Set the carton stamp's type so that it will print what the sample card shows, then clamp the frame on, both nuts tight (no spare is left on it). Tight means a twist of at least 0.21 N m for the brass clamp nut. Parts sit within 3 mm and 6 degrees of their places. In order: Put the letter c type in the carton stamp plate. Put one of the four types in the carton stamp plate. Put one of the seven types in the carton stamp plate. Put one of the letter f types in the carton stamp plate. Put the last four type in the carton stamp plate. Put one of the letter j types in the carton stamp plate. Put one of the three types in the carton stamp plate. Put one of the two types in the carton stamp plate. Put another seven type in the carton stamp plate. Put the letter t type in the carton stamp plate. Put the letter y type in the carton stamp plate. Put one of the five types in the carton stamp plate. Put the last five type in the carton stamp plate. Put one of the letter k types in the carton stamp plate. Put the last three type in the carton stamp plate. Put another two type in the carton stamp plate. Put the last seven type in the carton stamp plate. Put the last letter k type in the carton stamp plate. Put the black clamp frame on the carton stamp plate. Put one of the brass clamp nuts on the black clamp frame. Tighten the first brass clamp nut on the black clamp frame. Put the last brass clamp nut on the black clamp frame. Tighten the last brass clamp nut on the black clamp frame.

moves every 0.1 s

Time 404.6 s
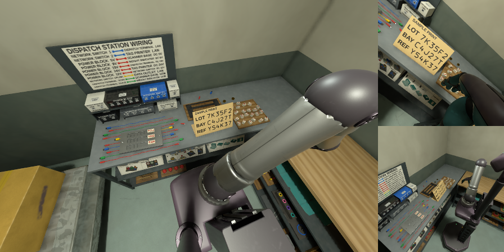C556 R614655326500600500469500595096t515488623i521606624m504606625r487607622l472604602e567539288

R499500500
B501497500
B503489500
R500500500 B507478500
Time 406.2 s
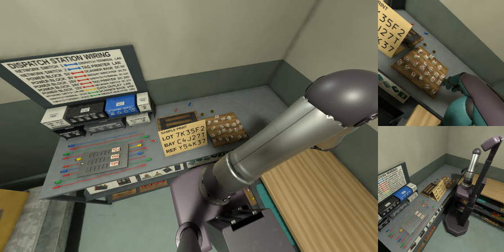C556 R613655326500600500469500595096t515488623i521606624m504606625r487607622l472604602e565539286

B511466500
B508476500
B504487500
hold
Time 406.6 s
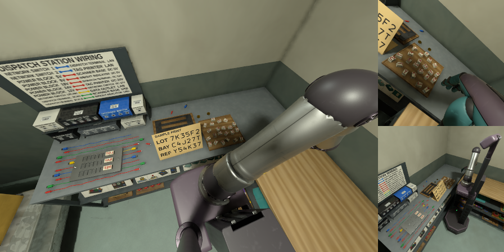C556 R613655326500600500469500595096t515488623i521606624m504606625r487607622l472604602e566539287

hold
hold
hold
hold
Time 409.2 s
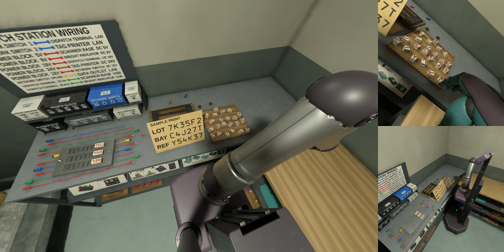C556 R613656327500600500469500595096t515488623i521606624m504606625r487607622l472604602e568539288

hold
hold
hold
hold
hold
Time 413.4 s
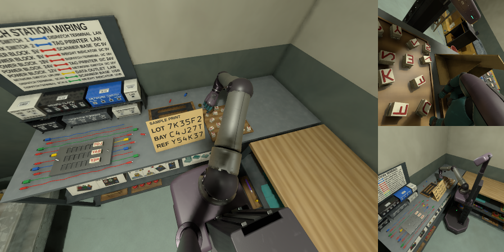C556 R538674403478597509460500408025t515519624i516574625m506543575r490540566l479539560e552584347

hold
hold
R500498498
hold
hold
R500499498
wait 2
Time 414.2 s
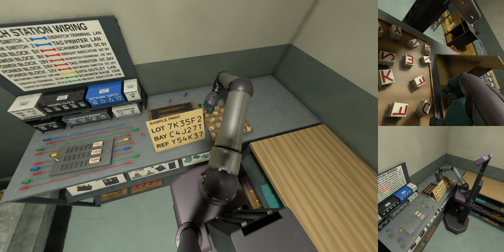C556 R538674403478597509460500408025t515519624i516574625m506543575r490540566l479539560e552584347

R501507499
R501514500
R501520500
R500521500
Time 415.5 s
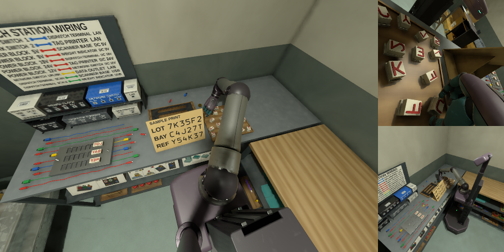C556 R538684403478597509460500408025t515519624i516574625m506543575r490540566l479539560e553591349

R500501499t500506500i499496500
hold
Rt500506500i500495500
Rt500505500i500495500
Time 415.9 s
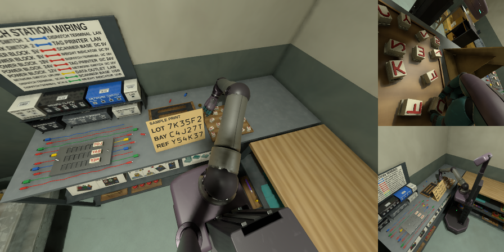C556 R538685403478597509460500408016t515525625i515570625m506543574r490540566l479539560e553591349

Rt500504500i500495500
R499500499t500504500i500495500
Rt500503499i500497499
R499499499t500509497i501491497m500500498r500500498l500500498
R499493498t501515495i502485495m500500497r500500497l500500497
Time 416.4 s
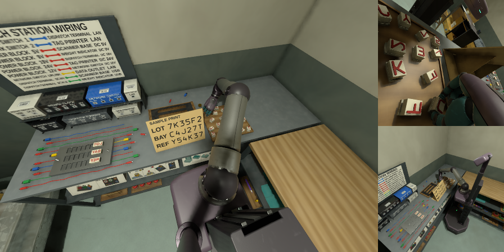C556 R538685404478597509460500408012t515528624i515567625m506543574r490540566l479539559e553591349

R500485498t501517495i502483495m500500497r500500497
R500470498m500500497r500500497l501500497
R500456499m500500497r500500497
R500440499m500500497r500500497l501501498
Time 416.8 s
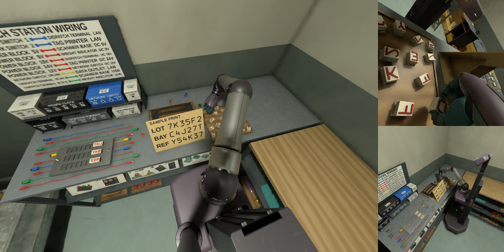C556 R538676403478597509460500408011t515528624i515566625m506543569r490540561l480539555e553587348

R501429499i503485496m500500497r500500497l500500498e495463487
R500422499
R498421499m500500497r500501497l500500498
R497426499
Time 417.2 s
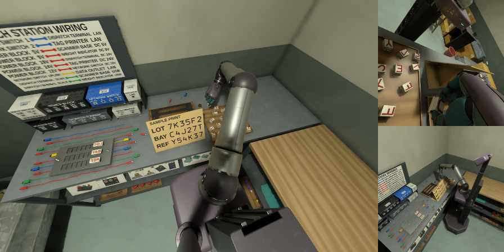C556 R538657404478597509460500409011t515529624i516566625m506543567r491540559l479539553e551575343

R498434499m500500497l500501499
R499449498t502516495m500501498r499501499l500501499
R499464498
R499479498
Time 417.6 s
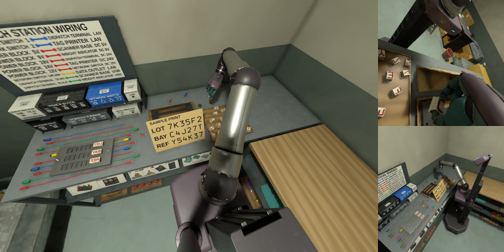C556 R538638404478597509460500408011t515529624i516566625m506544563r490542557l479541552e550569340

Ri501484495m500501499r500501499l500501499
hold
hold
hold
B500501500
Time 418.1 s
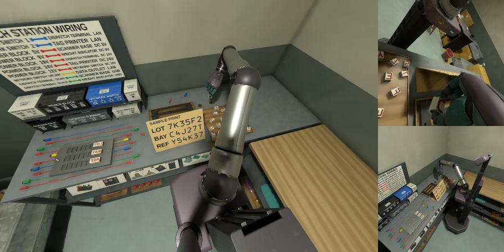C556 R538637403478597509460500408012t515529624i515566625m506545563r490542556l478542551e550568340

B500508500
B501521500
R498499498 B502536500
B503548500
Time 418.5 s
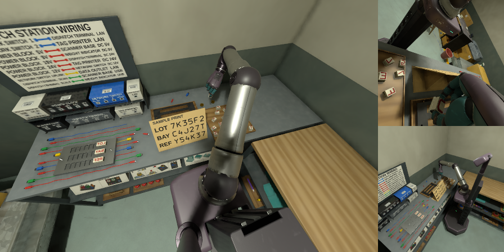C556 R537637403478597509460499408012t515529624i515566625m506545563r490542556l478542551e548568340

B503557500
B503561500
B503561500
B504557500
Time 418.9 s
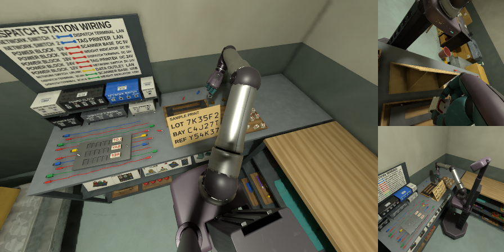C556 R538637403478597509460500408012t515529624i515566625m506545563r490542556l478542551e550568340

B503549500
B502537500
B501522500
B501508500
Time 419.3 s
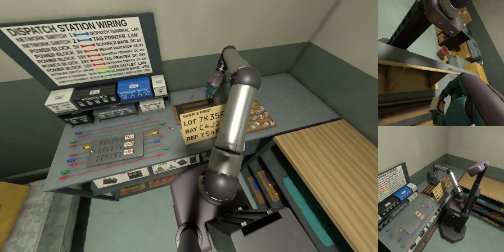C556 R538636404479597509460500408012t515529624i515566625m506545563r490542556l478542551e552568340

hold
hold
hold
hold
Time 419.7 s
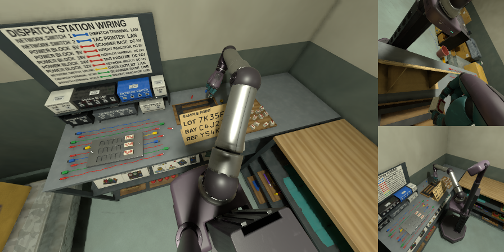C556 R538637403478597509460500408012t515529624i515566625m506545563r490542556l478542551e550568340

hold
hold
hold
R493501497500499500500
R483503495500498501500
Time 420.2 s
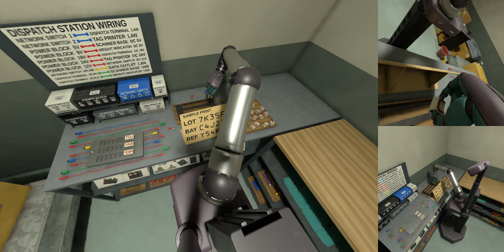C556 R538637403478597509460500408012t515529624i515566625m506545563r490542556l478542551e550568340

R464508491500496501500
R446512487500494502500
R431515483499492502500
R421517479499491503500
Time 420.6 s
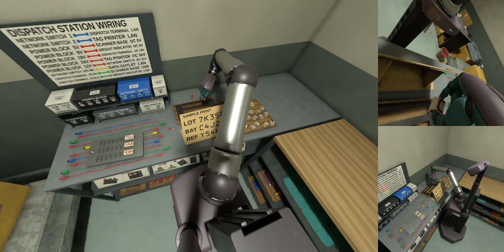C556 R524640401476597508465499406012t515529624i515566625m506545563r490542556l478542551e545566340

R416520475499490503500
R414522472499490503500
R413523471499490503500
R414523470499490503500
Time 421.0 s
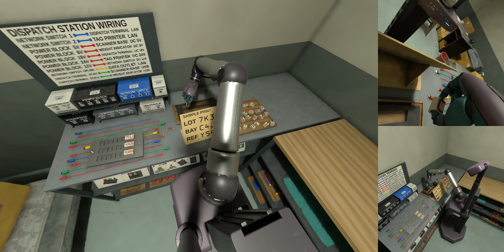C556 R498647394473596504475497403012t515529624i515566625m506545563r490542556l478542551e537565341

R415522468499490504500e462506506
R416521466498490504500
R417520463498490503500
R417520461498490503500
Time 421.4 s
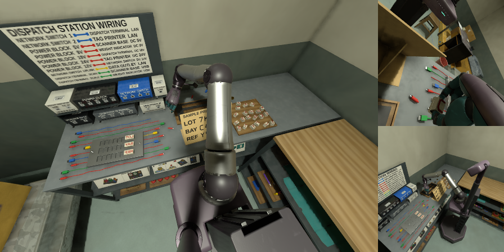C556 R472654384470595499486494401012t515529624i515566625m506545563r490542556l478542551e525567343

R418521459498490503500
R420521458499490503500
R421521456498490503500
R422520455498490503500
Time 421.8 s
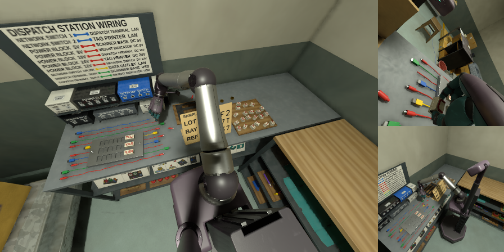C556 R450659374468595495495493400012t515529624i515566625m506545563r490542556l478542551e512572344

R422521453498490503500
R422521452498490503500e445529495
R422521450498490503500e442532491
R424521449498490503500
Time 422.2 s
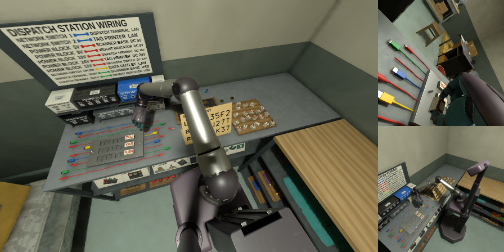C556 R423667358466593488507490401012t515529624i515566625m506545563r490542556l478542551e496581344

R429520448498491503500
R435519449498491503500t502515496i503483495r500501500
R447518456499493503500
R458516465499494503500
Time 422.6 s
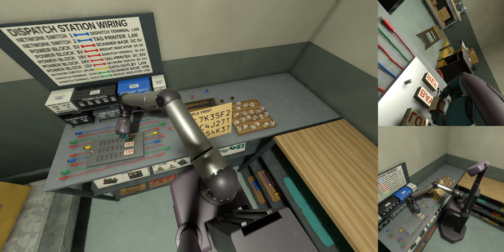C556 R404672345466592483516488402012t515529624i515566625m506545563r490543556l478542551e481591339

R474513477
R486509487
hold
R499502498
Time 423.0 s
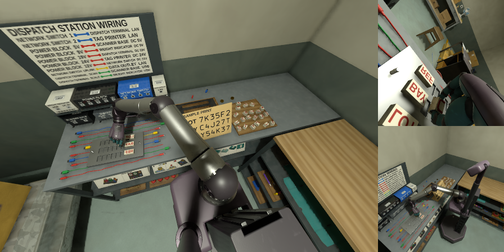C556 R394677338465592481521488403012t515529624i515566625m506545563r490543556l478542551e475596337

hold
hold
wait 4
R503499500
hold
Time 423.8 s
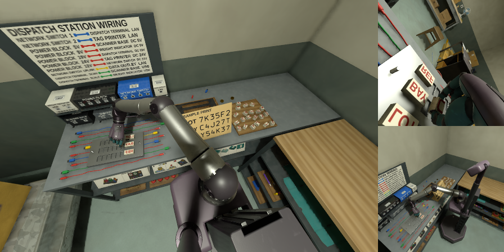C556 R394677338464591481521488403012t515529624i515566625m506545563r490543556l478542551e475596337

hold
hold
hold
R502503498
R502507497499501501500
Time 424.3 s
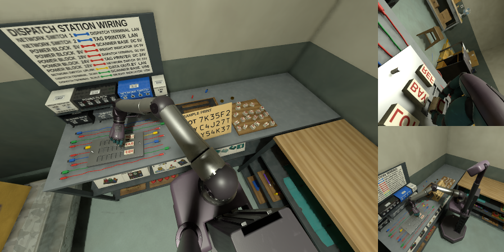C556 R395677338464591481520488403012t515529624i515566625m506545563r490543556l478542551e475596337

R502511497
R501511497
R501510498
R502507499
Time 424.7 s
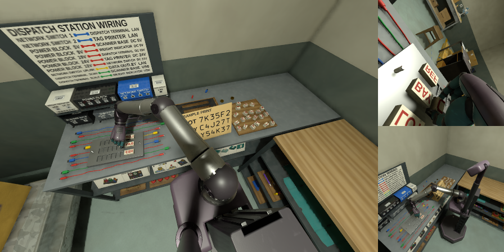C556 R395680337464591480520487403012t515529624i515566625m506545563r490543556l478542551e475598337

R503504502
R505502504501500499500
R504501503504500497500
R502502500507500494500
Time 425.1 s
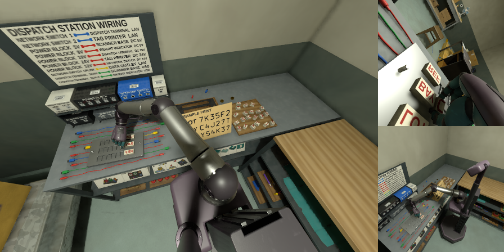C556 R395682338464591481520487403012t515529624i515566625m506545563r490543556l478542551e475599337

R499503497512500491500
R497505495514500489500
R497504496512500491500
hold
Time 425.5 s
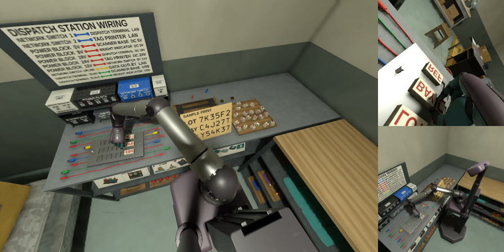C556 R395683337472596491519496402012t514529624i515566625m506545563r490543556l478542551e471596333

hold
hold
hold
Rt502511497i502487496
R502501500t501504499i501496499
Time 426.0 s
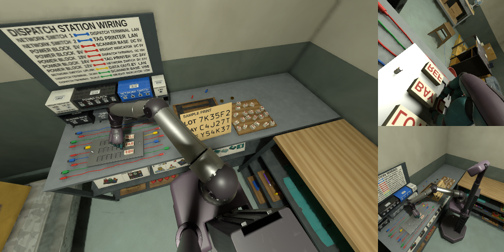C556 R394683337476597495519499402012t515529624i515566625m506545563r490543556l478542551e470595332

Rt500499500i500501500
R502499500t500497500i500503500
R501489500t500495500i500505500
R501475499t500491500i500507500m500499505r500498503l500500503
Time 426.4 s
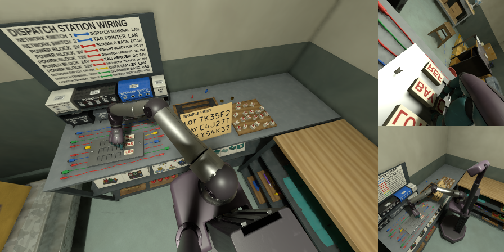C556 R395683337476597495519500402015t515527624i515569625m506545563r490543556l478542551e470595332

R503456499500501500500m500498507r500499503l500499503
R509441499500502500500t500496500i500502500m500498507r500498506l501498506
R523432498500507500500m500500506r500500504l500499503
R540428497500513500500m500500505r500500504e548425496
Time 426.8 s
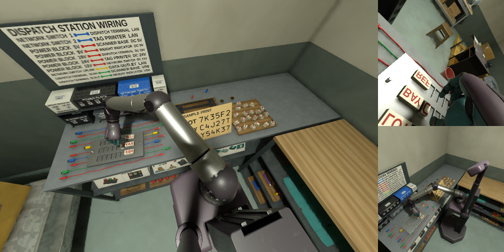C556 R397668337476597496517500401025t515519624i515575625m506543571r490541562l479540556e475584332

R562428496500521500500r500500502l500500502e569410490
R579433495500528500500r500500502e583406479
R592449496500532500500r500500502e589413470
R598466497499535500500l500500501
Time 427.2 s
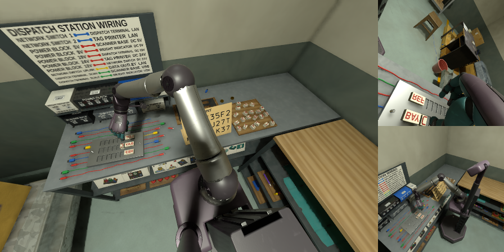C556 R413649337475597501496500400025t515519624i515575625m506543574r490541564l478540558e497556327

R601482501499535499500r500499501
R601492504499536499500l501500501
R600497508499535499500
R599500510500535499500
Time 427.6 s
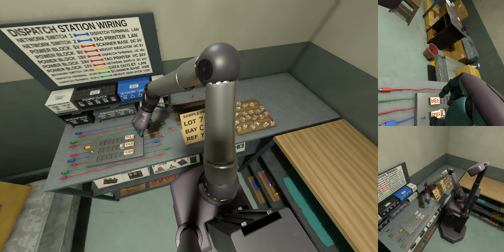C556 R443643338477597510460500408025t515519624i515575625m506543574r490540566l479540559e520539313

R599500512500535499500l500499501
R599500513500535499500
R598499514499536500500
R597500515500536500500
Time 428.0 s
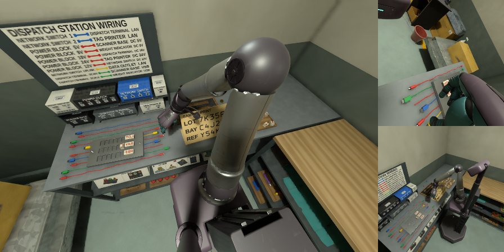C556 R476643342483597518426500432025t515519624i515575625m506543574r490540566l479539560e532531298

R596501516500536500500
R595502517500535499500
R595501519500535499500
R595500521500535499500
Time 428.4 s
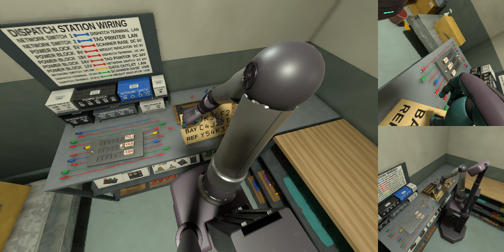C556 R506643348491597523406499465025t515519624i515575625m506543574r490540566l479539560e536529289

R595499524500535499500
R595499526500535499500
R594499529499535499500
R593499531500536499500
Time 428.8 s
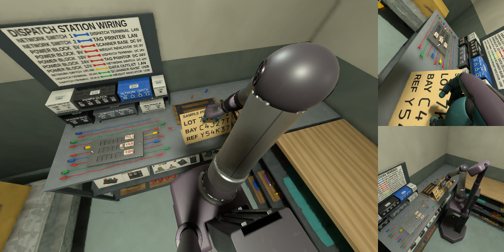C556 R531643354499597525400500496025t515519624i515575625m506543574r490540566l479539560e540530289

R591500533500536499500e521509519
R589500535500536500500e522511521
R589501538500535500500
R588501540500535500500
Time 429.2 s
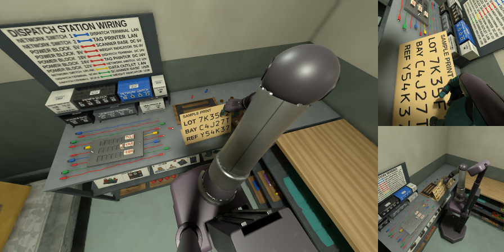C556 R559643364508597523406499534025t515519624i515575625m506543574r490540566l479539560e547533295

R588500542500535499500
R588500544500536499500
R586499548500536499500
R585499551501536499500
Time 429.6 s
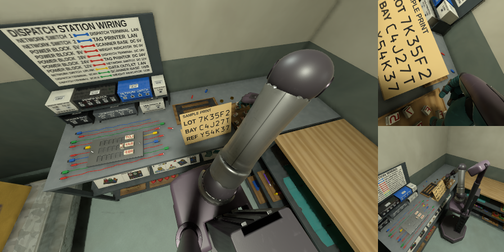C556 R590643378516597516428500569025t515519624i515575625m506543574r490540566l479539560e556539303

R583499553501535499500
R583502553501536499500
R582513555501535499500
R580527557501535499500e523556552
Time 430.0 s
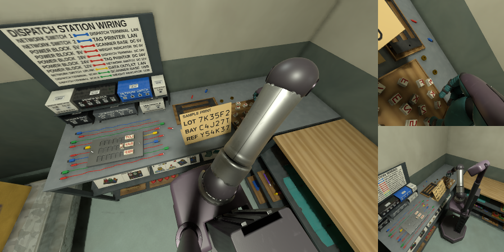C556 R616644394521597509458501591025t515519624i515575625m506543574r490540566l479539560e563549315

R577545559501535499500
R572558559501533499500
R559568552501528499500
R544570542501522499500
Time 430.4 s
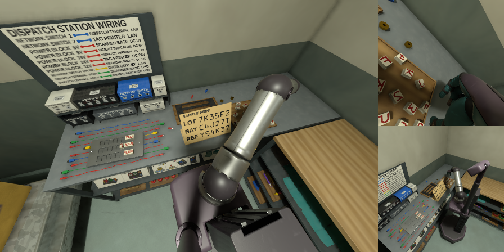C556 R640659410523597501492501600025t515519624i515575625m506543574r490540566l479539560e571572331

R526562527501514499500
R513548514
R505530506
hold
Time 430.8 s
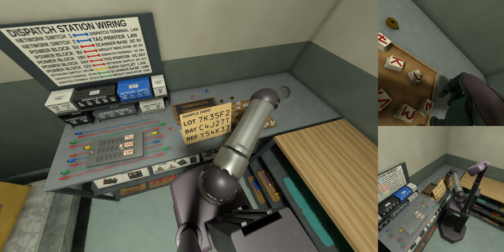C556 R647676416523597498504501600025t515519624i515575625m506543574r490540566l479539560e576589337

hold
R498501500501500499500
hold
hold
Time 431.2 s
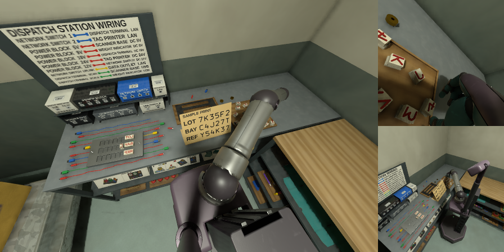C556 R647678417524597499505500600025t515519624i515575625m506543574r490540566l479539560e576590337

hold
R499507499
R499515499
R499520498
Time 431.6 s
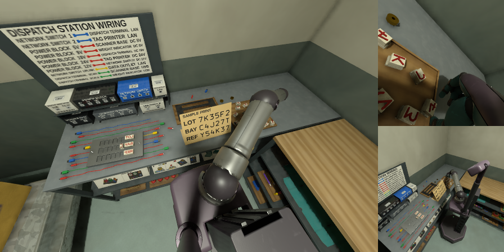C556 R647679417524597499505500600025t515519624i515575625m506543574r490540566l479539560e576591337

R499518498
R499512498
hold
hold
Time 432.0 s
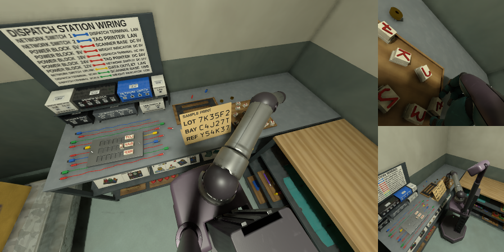C556 R647684417524597499505500600025t515519624i515575625m506543574r490540566l479539560e577594337

hold
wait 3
R498499498
R497499498
hold
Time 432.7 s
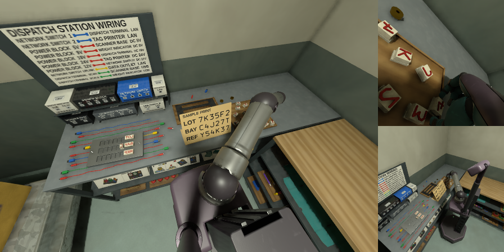C556 R646685417524597499505500600025t515519624i515575625m506543574r490540566l479539560e577594337

hold
hold
hold
Rt501504500i500496500
R500500498
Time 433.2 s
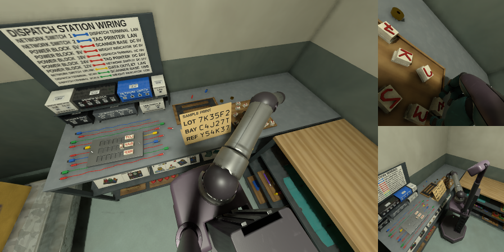C556 R646685417524597499505500600022t515521624i515573625m506543574r490540566l479539560e577593337

Rt500504500i500496500
Rt500503500i500496500
R499500499t500503500i500496500
Rt500503500i500496500
